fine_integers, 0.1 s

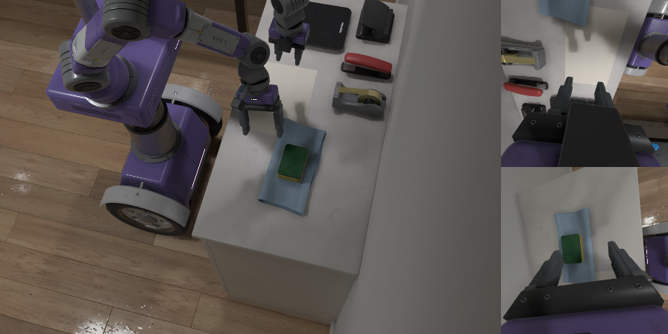R 487 -186 969, 20 -40 -89, -98 -3 -21, 80. L 502 39 984, 0 0 -100, -100 5 0, 42. Camera 701 -841 2199, -16 40 -90, 97 26 -6
48718,-18602,96885,20539,-20850,6559,8024,50217,3890,98419,21598,-22807,-46,4173

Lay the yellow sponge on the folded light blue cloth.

done
